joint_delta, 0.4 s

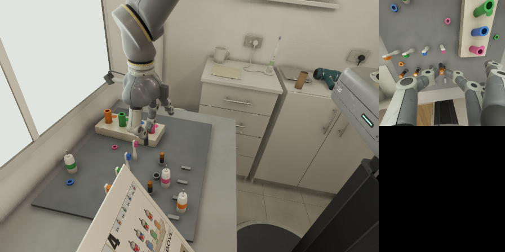R joints -32 54 -41 103 33 49 53, 604 -12 152, -1 -7 -100, -15 -99 7, 9, tips 0 -17 175, 30 105 172, 0 15 178, -30 108 170. Torso joints 906. Base. Camera 429 451 523, 9 -81 -58, -98 -18 10

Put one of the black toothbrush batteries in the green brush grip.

R618524534365411559340491t500508497i500495503m500487494r500501500 B500500500
